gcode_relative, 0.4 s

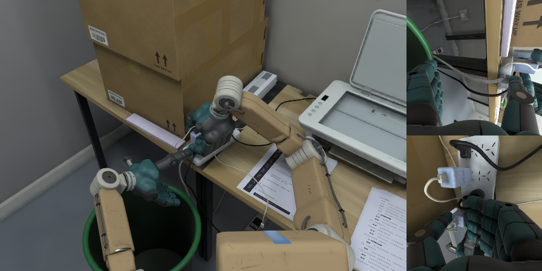R 606 -402 816, 36 0 -93, -92 13 -36, 33, tips 0 -64 180, 43 -5 174, 14 -5 174, -14 -5 174, -43 -5 174. L 640 -303 708, -23 -86 -45, -13 -43 89, 156, tips 0 97 180, 43 -93 183, 14 -93 183, -14 -93 183, -43 -93 183. Camera 67 213 1632, 47 -54 -69, -76 -65 -1

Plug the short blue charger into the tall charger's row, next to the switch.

T1 G91 G1 X0.0 Y0.0 Z3.2 A0.2 B-0.8 C0.0 S34.3
T1 M100 (thumb) 0.0 3.3 0.3
T1 M100 (index) 0.0 1.3 2.1
T1 M100 (middle) 0.0 2.3 2.1
T1 M100 (ring) 0.0 1.3 2.1
T1 M100 (little) 0.0 1.3 2.1
T2 G91 G1 X0.1 Y0.1 Z0.0 A0.0 B0.0 C0.0 S148.9
